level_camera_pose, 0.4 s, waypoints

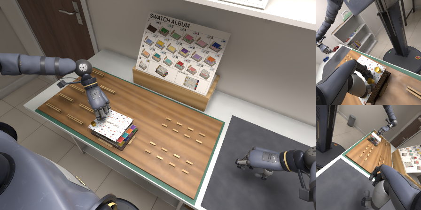R 349 633 233, 0 100 0, -88 0 48, 17, tips 17 24 107, 17 69 107, 6 43 74, -10 40 66, -22 39 60. L -245 659 494, 3 100 -4, -55 5 83, 14, tips 16 -30 124, 24 -59 126, 6 -60 126, -10 -40 66, -22 -39 59. Base. Camera 748, 3 76 65, 100 -3 0
R587658308500600500412500548017t500500500i500500500m500500500r500500500l500500500 L439665373503600496445505583014t500500500i500500500m500500500r500500500l500500500 B500500500

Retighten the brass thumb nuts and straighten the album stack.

Rt500499500m500500499r500500499l500500499 L439665374501600495467505594000t501477491i497512495m499509495r500500496l502500496
